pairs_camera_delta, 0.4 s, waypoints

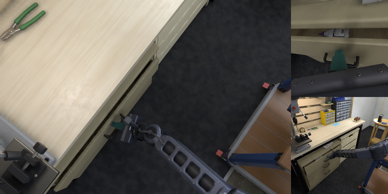R -124 114 1211, -75 -13 64, 31 -93 18, 0. Camera 1783, 0 -19 -98

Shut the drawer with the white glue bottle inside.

position x=-25 y=-19 z=+4 rotation rx=+0.1 ry=-0.1 rz=+0.2
